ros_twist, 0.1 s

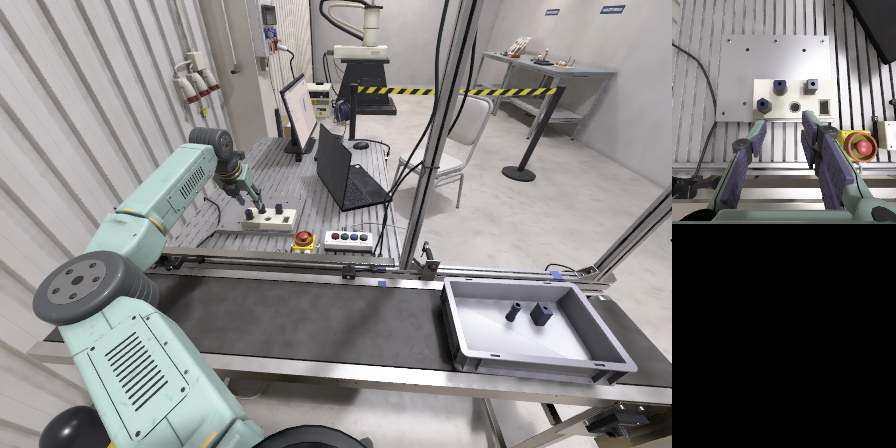R 941 77 144, 40 -14 -90, -32 -95 1, 45. Base. Camera 239 -21 581, 75 -19 -63, -25 -97 0

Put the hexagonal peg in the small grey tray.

twist: {linear: {x: 0.089, y: 0.083, z: -0.088}, angular: {x: 0.02, y: -0.06, z: 0.05}}
gripper: {position: 0.045}
cmd_vel: {linear: {x: 0.000, y: 0.000}, angular: {z: 0.00}}
